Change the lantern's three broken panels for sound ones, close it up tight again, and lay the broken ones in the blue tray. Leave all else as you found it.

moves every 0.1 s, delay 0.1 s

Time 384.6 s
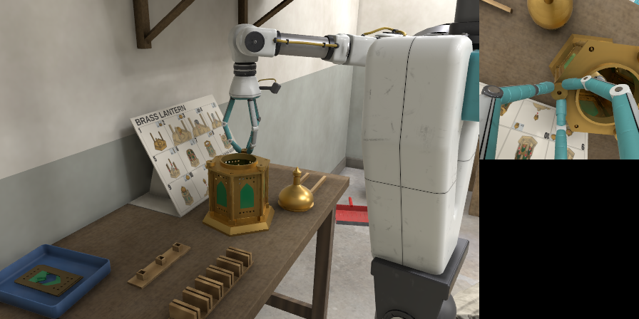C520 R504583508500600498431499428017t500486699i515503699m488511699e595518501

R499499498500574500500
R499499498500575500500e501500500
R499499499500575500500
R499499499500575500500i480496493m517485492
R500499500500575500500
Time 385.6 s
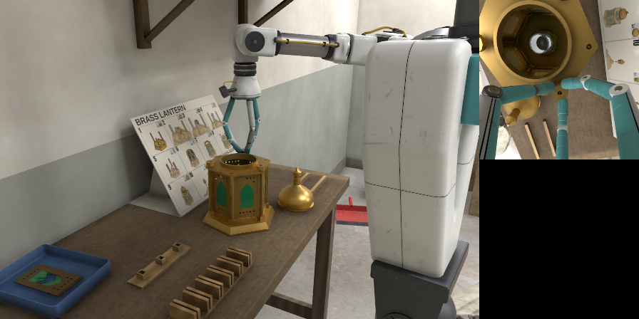C520 R505583506498600500480499598017t500486699i515501698m490513699e595518501

Ri475504493m512475492
Ri476506493m511472491
hold
Ri477502493m517476490
R502499500t500513496i482500494m515481492
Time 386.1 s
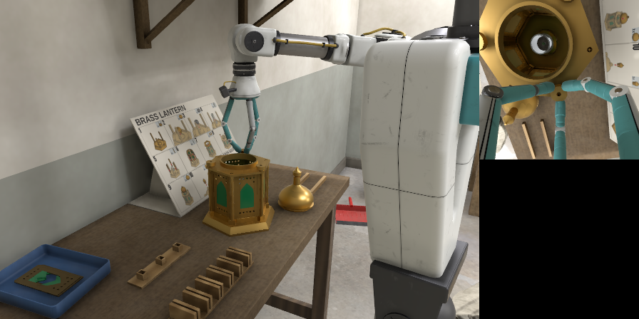C520 R504583506498600500465499594017t500486699i512504698m485511700e595519501

R502492500t500505498i492500498m507492497e501495500
R502484499t500499500i501500500m500501500
R500475497500498500500t500499500i501501500m499500500
R496471492500494500500t500497500i503501500m497502500
R488476485500485500500t500493501i507505501m494503501
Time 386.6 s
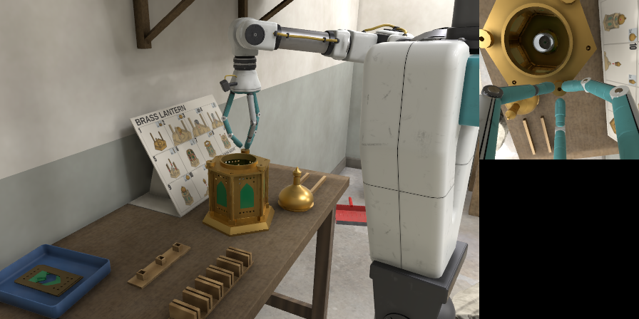C520 R504578506498600500464499593018t500486699i513504698m485511699e595517501

R479485477501476500500t500493501i506505501m496501500
R470494468501466500500i505505501
R463500460501458500500e463499500
R460504458500454500500m500499500e461501499
R462504459500455500500e462502498
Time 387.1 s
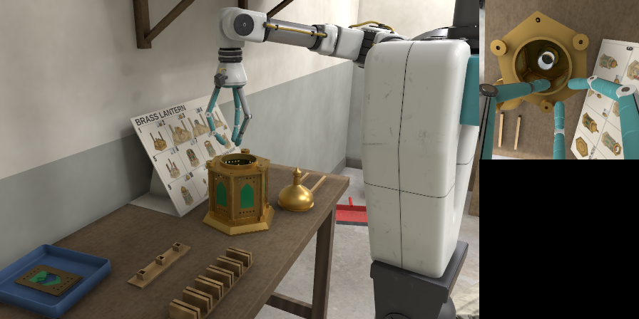C520 R494574495498600500428499569031t500478699i519510699m481512700e585515501

R470503466500463500500e468501497
R478502475500473500500
R487500485500484501500
hold
hold
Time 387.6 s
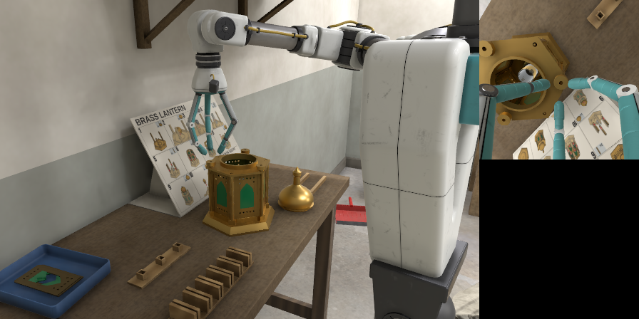C520 R483575485498600499405499531031t500478699i519511699m481511700e571515500

R500499498
R500499498500500500500
hold
R500502498
R500509498
R500516498
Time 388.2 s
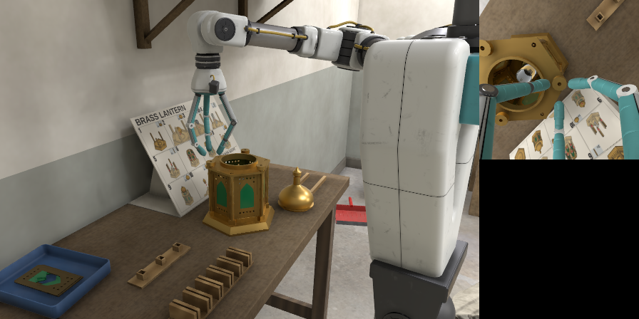C520 R482576484498600499405499530031t500478699i519511699m481511700e571515500

R500519498500501500500
R501517498
R501511498
hold
hold
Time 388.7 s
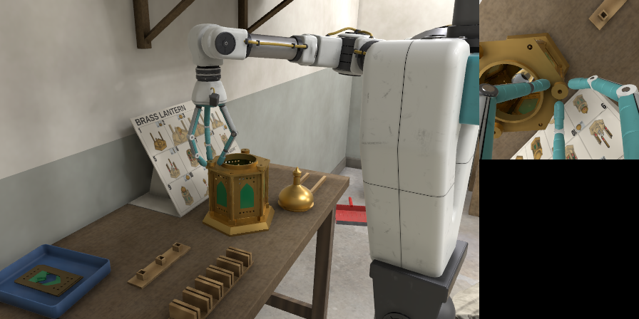C520 R483583484498600499405499531031t500478699i519511699m481511700e571519500

hold
Rt500502500i499500500m502499500
Rt500505500i496498500m504497500
Rm504497500
Rt500505500i496498500m504497500
Rt500505500i496498500m505498500
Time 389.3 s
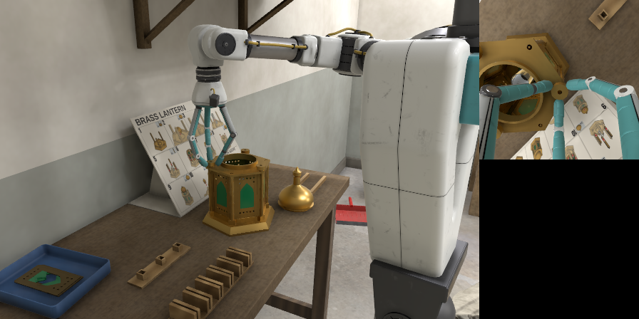C520 R483583484498600499405499531022t500483700i516509699m485508700e571519500

Rt500501500i500501500m505498500
Rt500505498i493497498m507496497
Rt500511495i485492494m514491493
R500499498501501500500t500513495i483490494m516491493
R500498498501520500500t500511496i485492494m514492494
R500498498500544499500i486493495
R499498498500564500500t500510497m514491495e500500500
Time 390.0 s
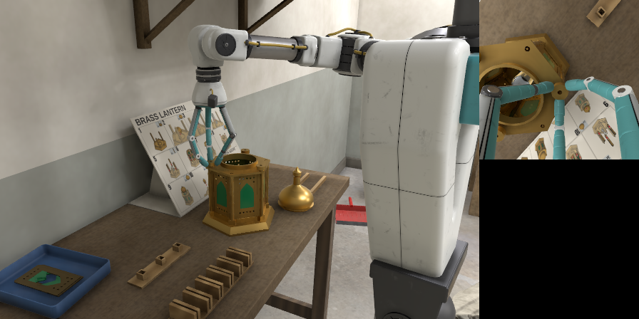C520 R483583484498600500409499542019t500485699i516507699m487509699e571519500

R499498498500573500500i484496495m513488494
R499498498500575500500t500511497i481498494m512484494
R499498498500575500500t500514495i479498493m510480493e500498500
R501499499500480500500i480501494m508476493
Ri481504495m509475492
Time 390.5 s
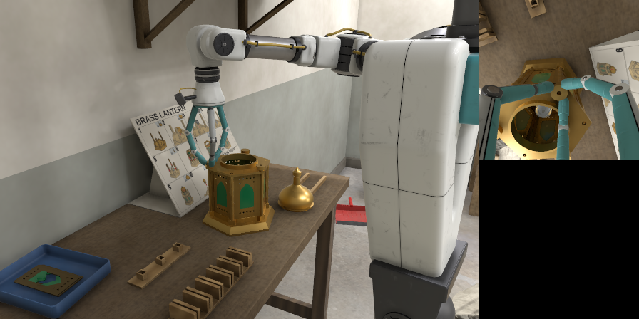C520 R482583482499600501488499599017t500485698i514501698m491514699e571519500

Ri481507496
hold
hold
R503498501501512499500t500514496i483498494m520483491
R502498501501529499500i483496494m521484491
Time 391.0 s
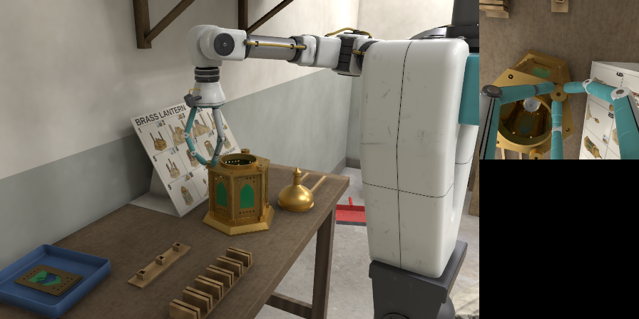C520 R482583482498600500445499583018t500486698i511508698m483506699e571519500

R502498502501541499500
R502498502500546500500t500514495i481498493
R502498501500547500500i479501494m519480490
R501498501500547500500i478504494m517478491e501498500
R501498501500547500500i477506494m515476490
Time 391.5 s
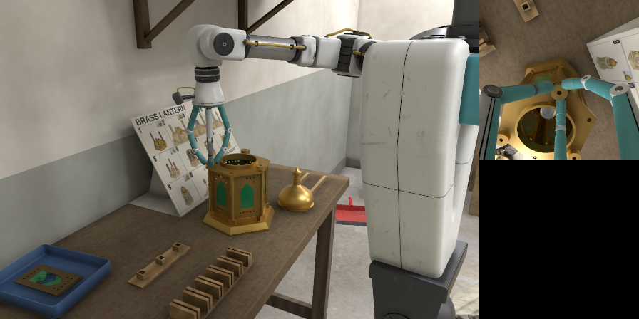C520 R482583482499600501499499600016t500486698i514503698m488509699e571519500

R500499498500491500500t500514495i481494493m519488492
Ri486482492m517489493
Rt500518494i496474494m520498494
Ri497473494m520500494
Rt500515495i491484494m518495493
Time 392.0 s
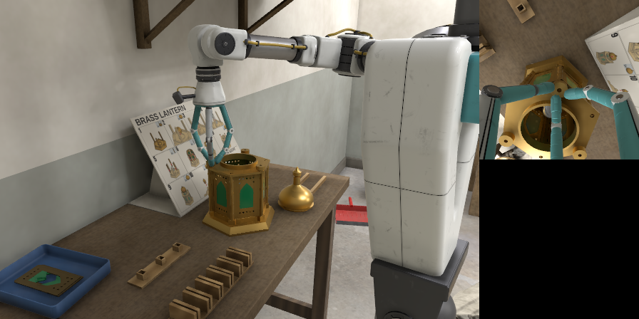C520 R483583483499600501500499600012t500486698i504513697m490501698e571519500

R497496497t500510497i493490496m512497496
R497488497t500503499i499497499m503499499
R499479498t500499500i501499500m500500499
R504471500i502499500m500500499
R513473502t500494501i506502501m495504501
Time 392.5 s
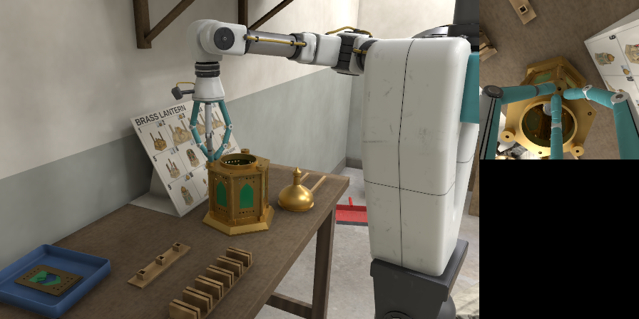C520 R482579483499600501499499600011t500487698i503512697m490501697e570518500

R525481508t500490501i513502502m490508502
R537491514t500492501i514500502m491509502
R548498519t500495501i511499502
R557503523
R562504524t500499500i503499500m499502500
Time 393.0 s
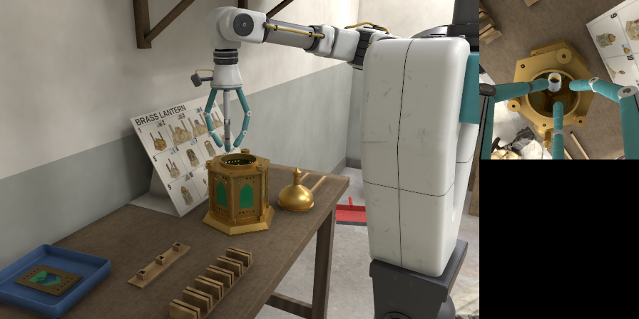C520 R495574488499600501498499600034t500477699i519513699m479511699e582516501

R564505525
R564505524i501500500
R562507524
R560514522
R555522520
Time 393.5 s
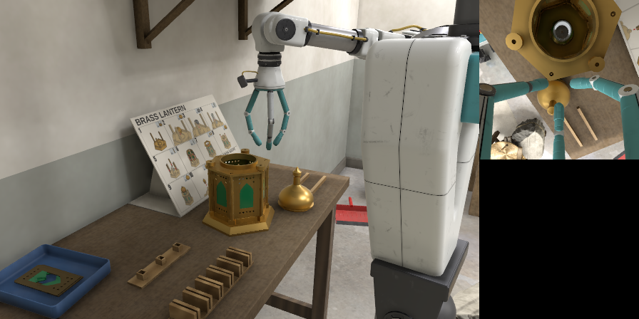C520 R522577499498600501498499600036t500476699i521512699m479512699e609518498

R546531517
R536536513
R525532509
R516524505
R508512502
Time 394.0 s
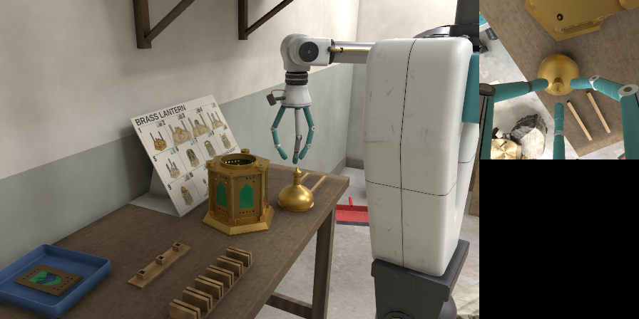C520 R539590506499600500498500600036t500476699i521512699m479512699e627520492

R504505499
R501500499
hold
hold
R501507499t500499500i501500500
R502516499
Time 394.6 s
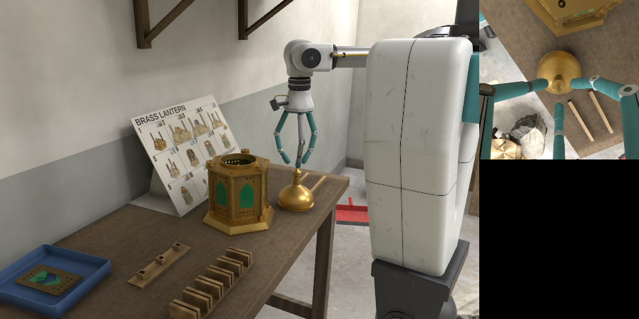C520 R541592506499600501498499600036t500476699i521512699m479512699e630520491

R502527499501500501500
R502533499
R501532498
R501526498
R500515499
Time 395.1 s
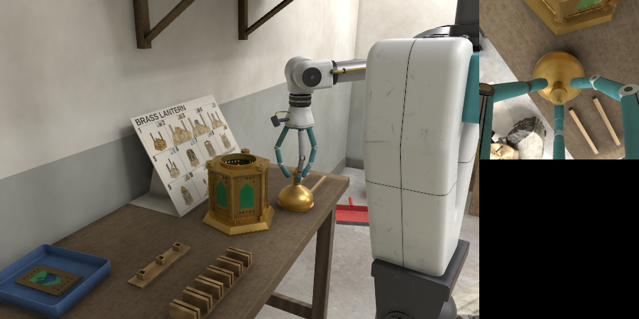C520 R541604507498600501498499600037t500475699i522512699m479512699e630522490

hold
hold
R500499498
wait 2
Rt500504500i496498500m504498500
hold
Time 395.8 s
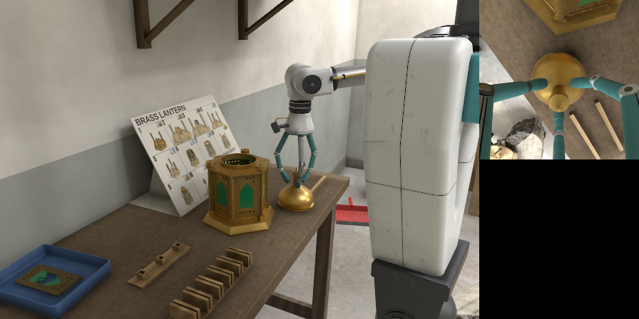C520 R541607507498600501498498600037t500475699i522512699m479512699e630523490

Rt500504500i496498500
Rt500504500i496498500m504498500
Rt500504500i496498500
Rt500504500i496498500m504498500
Rt500504500i496498500m503498500
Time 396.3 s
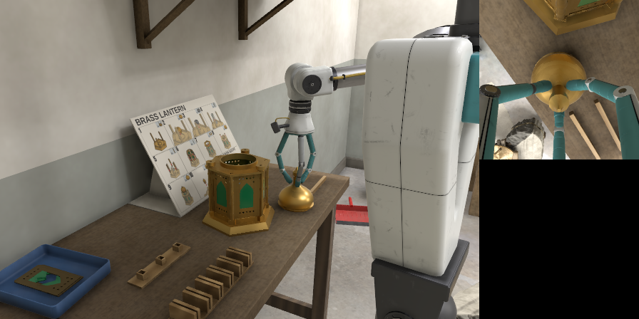C520 R541607507498600501498498600022t500482699i515509699m485509699e630523490

Rt500504500i496497500m503498500
Rt500504500i496497500m499500500
Rt500499500i500499500m499500500
Rt500508497i489494496m511493496
Rt500516494i480489491m521488492
Rt500515495i481489492m519489493
Rt500516494i479488490m521488491
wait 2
R500489499
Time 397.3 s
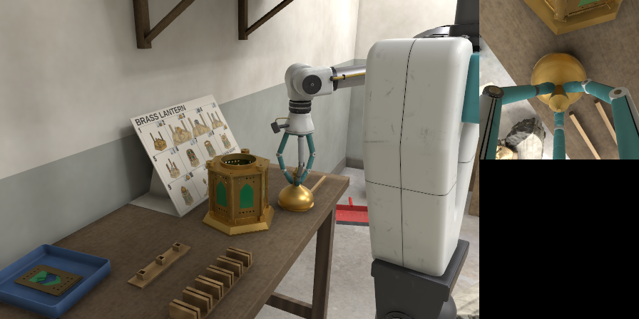C520 R541607507498600501498498600014t500487698i511506699m488507699e630523490

R500478499
R498462498
R497449496
R494438496t500518493i476486488m524486489
R493433495t500520492i473484487m527484487e492488505
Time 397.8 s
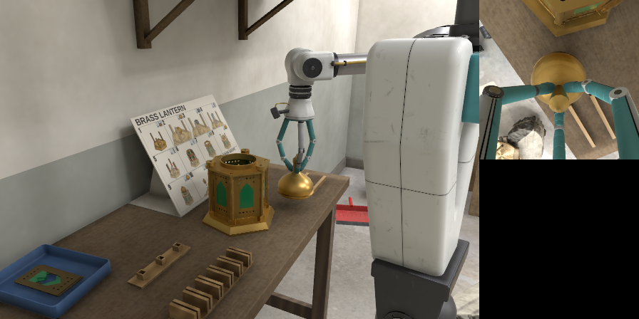C520 R541595506498600502498498600014t500487698i511506699m487507699e630521490

R491430494t500522491i471483485m529482485e488487506
R490430493e486487507
R486433491e479486510
R481439488i471482485
R470449484
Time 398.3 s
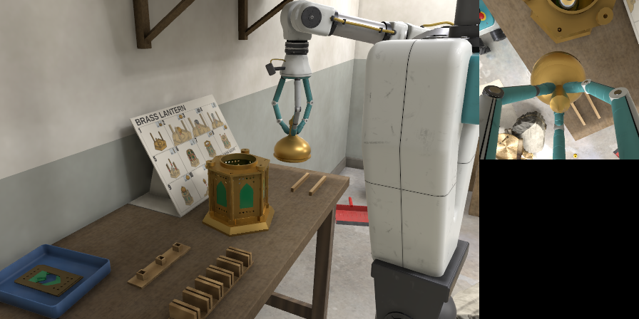C520 R536567504498600502498498600013t500488698i510507699m487507699e625516493

R459460479
R449473475
R442483473
R441491472
R444494473
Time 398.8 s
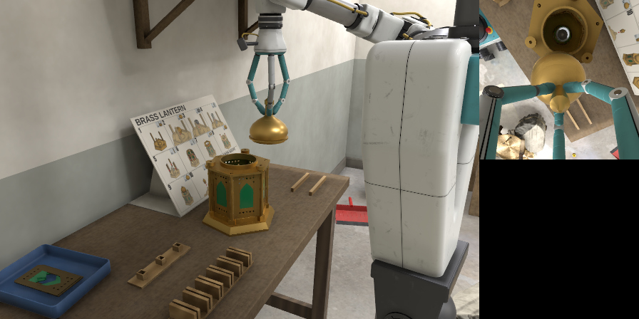C520 R517554496499600502498498600013t500488698i510507699m487507699e605511499

R454500476500500500500
R465505481e470498502
R478511488
R489514494
R496511497
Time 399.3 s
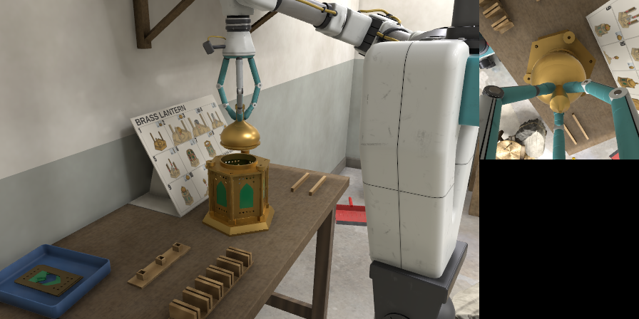C520 R500556488499600501498499600013t500488698i510507699m487507699e586509501

Rt500521492m530483485
hold
hold
hold
R500505498502500500500
R500512497503500499500
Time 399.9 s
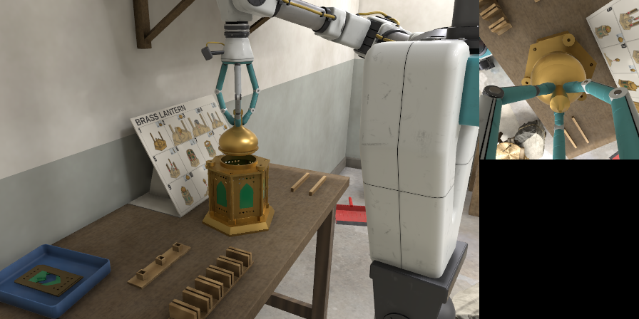C520 R500559488499600501498499600013t500488698i511506699m488507699e586510501

R500515497503500499500
R500512497
R500510498
R501509498501500500500
R500509499
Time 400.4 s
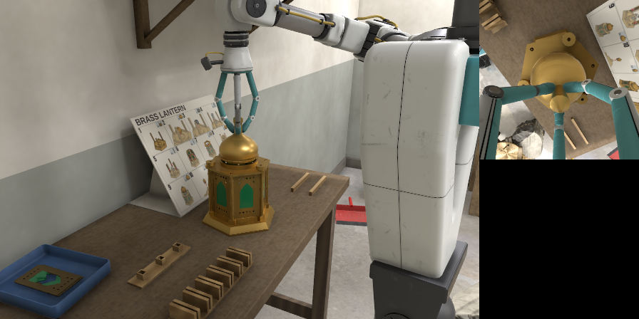C520 R500564487499600504498496600013t500488698i511506699m488507699e586512501

R500508499
R500506498
R501504498
hold
hold
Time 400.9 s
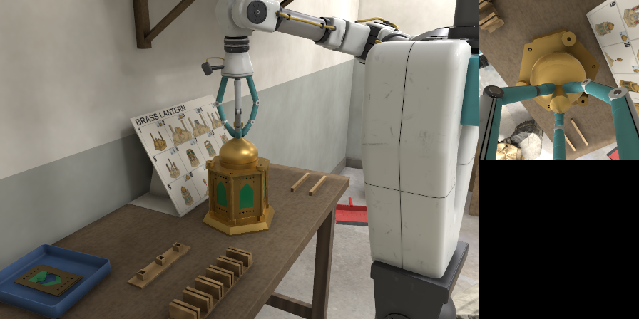C520 R500566488499600505498495600012t500488698i510506698m488507698e586513501

R500499499500500500500
hold
hold
Rt500522491i471484485
R500498498
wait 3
R500499499t500516495i479488491m521487491
Rt500505499i494496498m506496498
Rt500499500i501500500m499500500
Rt500499500i501501500m499501500
Rt500499500i501501500m499501500
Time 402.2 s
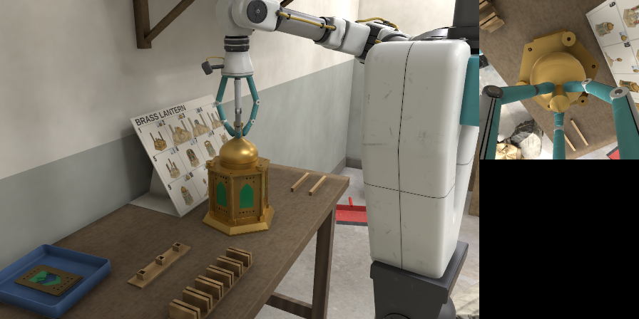C520 R500566488499600505498495600017t500486698i512507699m486508699e586513501

Rt500498500i502501500m499501500
Rt500493500i507504500m495503500
Rt500485500i512507500m490506500
Rt500482501i515509500m486508500
Rt500482501i516509500m484509500
Rt500483500i516509500m484509500
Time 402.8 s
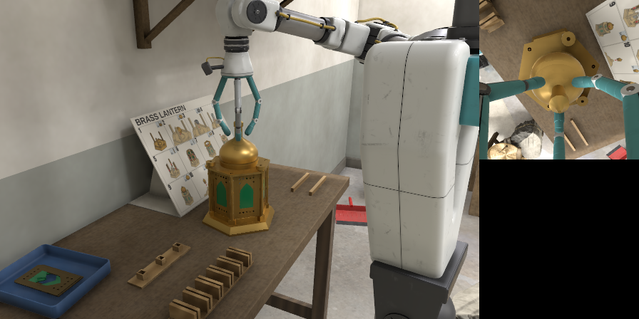C520 R500566488499600505498495600049t500468699i526515699m474515699e586513501

Rt500489500
Rt500494500i506504500
hold
R500497498
R500493498
R500485498
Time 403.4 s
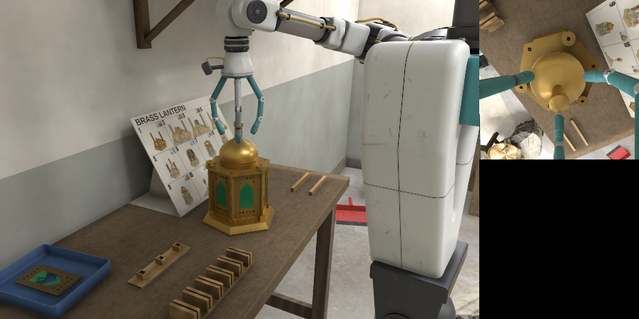C520 R500566488499600505498495600079t500454699i540523699m460523699e586513501

R501473498
R501465498e499480499
R500465497
R500473493
R500484485499500499500
